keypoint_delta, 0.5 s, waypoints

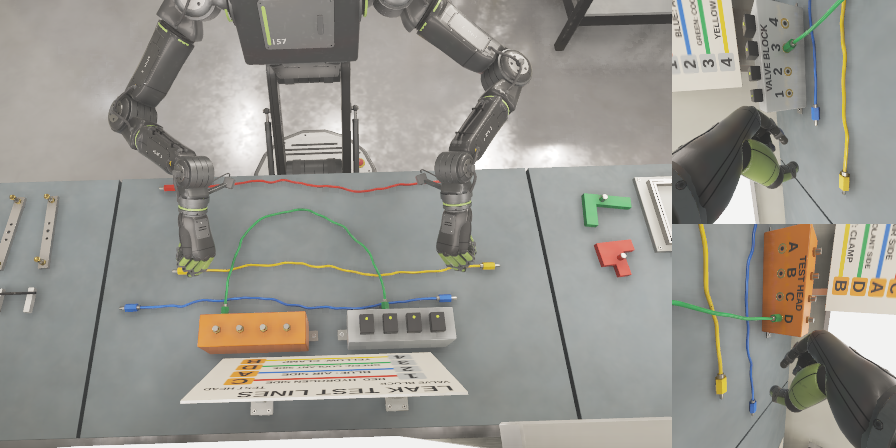R -342 1023 338, -59 72 -35, 58 9 -81, 17, tips 15 24 124, 15 70 126, 7 44 75, -10 40 66, -22 39 60. L 288 1024 349, 60 73 -33, 56 -9 82, 17, tips 15 -24 124, 15 -69 126, 7 -43 74, -10 -40 66, -21 -39 59. Base. Camera 1140, -1 92 39, 100 1 0

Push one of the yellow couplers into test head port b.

R484548481489496578454495573t500500500i500500500m500500500r500500500l500500500 L559548480507496587539497566t500500500i500500500m500500500r500500500l500500500 B500500500
